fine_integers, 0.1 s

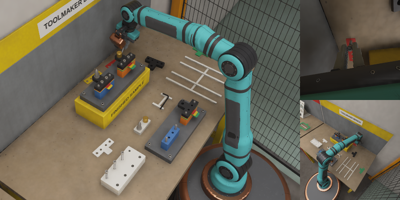R 764 -209 87, 18 -2 -98, -97 16 -18, 12. Camera 147 1043 1292, 22 -62 -76, -91 -41 7
76421,-20931,8673,-19576,22944,-1998,1233

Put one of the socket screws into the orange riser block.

76223,-21525,8728,-19578,22947,-1998,22
